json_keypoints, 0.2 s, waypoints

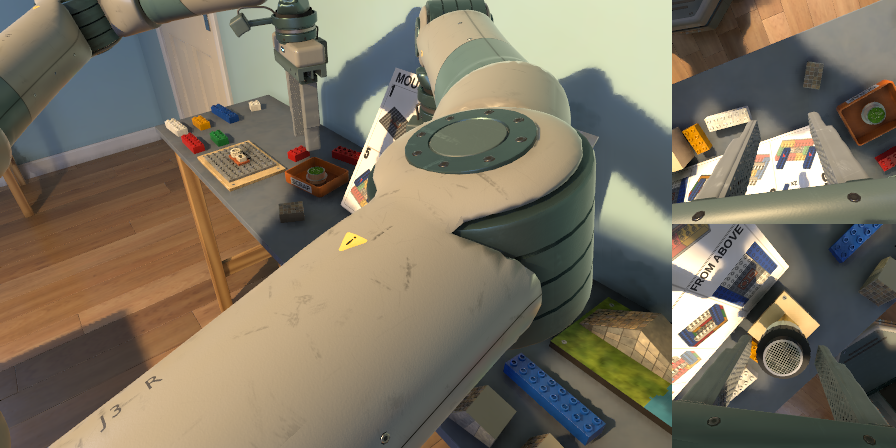R 651 189 164, 0 0 -100, -69 -73 0, 74. L 561 479 208, 0 0 -100, 0 100 0, 56. Camera 342 -256 559, 27 77 -58, 92 -38 -6
{"right": {"points": [650.7, 189.7, 284.3, 683.1, 223.4, 164.3, 618.7, 155.6, 164.3]}, "left": {"points": [561.7, 479.0, 327.7, 561.2, 516.7, 207.5, 561.2, 440.4, 207.8]}}

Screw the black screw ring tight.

{"right": {"points": [649.5, 189.4, 284.2, 668.4, 233.0, 164.5, 632.6, 146.6, 163.9]}, "left": {"points": [561.3, 478.9, 327.7, 560.8, 516.6, 207.5, 560.8, 440.3, 207.8]}}
